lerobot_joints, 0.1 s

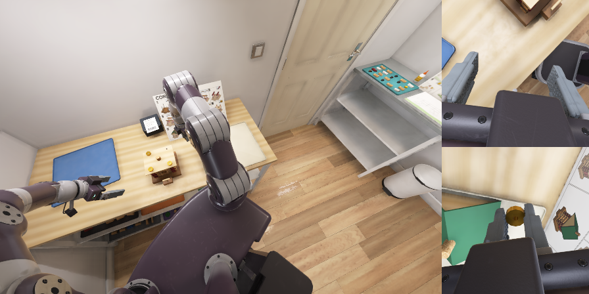R joints 22 41 33 77 -1 29 -102, 460 -350 142, 0 -1 -100, 99 -16 0, 25. L joints -3 29 45 71 45 43 -120, 491 61 209, 2 -48 -88, -100 -4 0, 94. Torso joints 881. Base. Head -52 59. Camera -15 -56 891, 32 -41 -85, -79 -61 0
{"right_j1.pos": 21.8, "right_j2.pos": 40.6, "right_j3.pos": 33.2, "right_j4.pos": 76.7, "right_j5.pos": -0.6, "right_j6.pos": 29.3, "right_j7.pos": -102.1, "right_grip.pos": 26, "left_j1.pos": -2.8, "left_j2.pos": 28.8, "left_j3.pos": 44.6, "left_j4.pos": 70.6, "left_j5.pos": 44.6, "left_j6.pos": 42.7, "left_j7.pos": -120.4, "left_grip.pos": 100, "t1.pos": 880.6, "forward.pos": 0.0, "left.pos": 0.0, "turn_left.pos": 0.0, "pan.pos": -52.4, "tilt.pos": 58.5}

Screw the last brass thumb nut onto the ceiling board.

{"right_j1.pos": 15.5, "right_j2.pos": 39.0, "right_j3.pos": 32.2, "right_j4.pos": 77.1, "right_j5.pos": 0.7, "right_j6.pos": 31.7, "right_j7.pos": -118.5, "right_grip.pos": 0, "left_j1.pos": -2.8, "left_j2.pos": 28.8, "left_j3.pos": 44.6, "left_j4.pos": 70.7, "left_j5.pos": 44.7, "left_j6.pos": 42.7, "left_j7.pos": -120.5, "left_grip.pos": 100, "t1.pos": 880.6, "forward.pos": 0.0, "left.pos": 0.0, "turn_left.pos": 0.0, "pan.pos": -52.4, "tilt.pos": 58.5}
